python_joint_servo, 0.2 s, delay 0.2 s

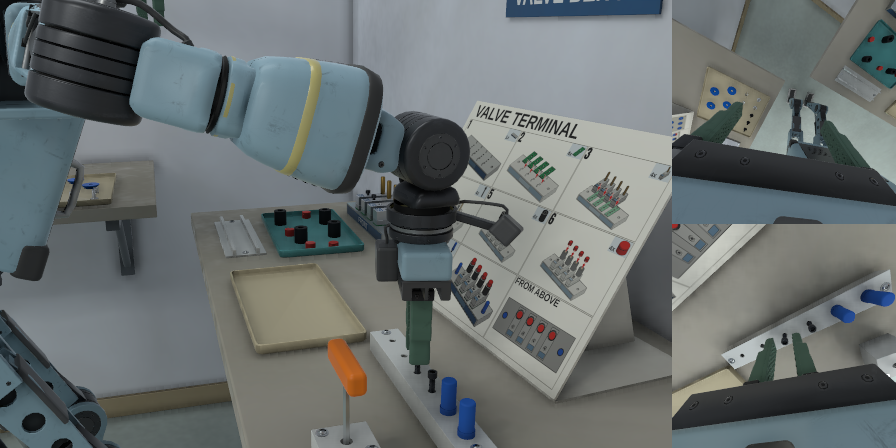R joints 110 97 -104 86 -88 73 -162, 320 -676 55, 0 0 -100, -50 -87 0, 24. L joints 10 127 45 121 -45 92 -129, 330 279 391, 0 0 -100, 0 -100 0, 110. Torso joints 443. Base. Camera -84 -1206 381, 48 83 -28, 87 -50 -1
right.servo_j([1.919, 1.699, -1.824, 1.497, -1.544, 1.276, -2.824])
right.gripper.move(0.024)
left.servo_j([0.171, 2.224, 0.783, 2.111, -0.780, 1.603, -2.253])
left.gripper.move(0.110)
torso.move(0.443)
base.move(0.000, 0.000, 0.000)

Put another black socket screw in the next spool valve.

right.servo_j([1.908, 1.692, -1.832, 1.489, -1.538, 1.256, -2.826])
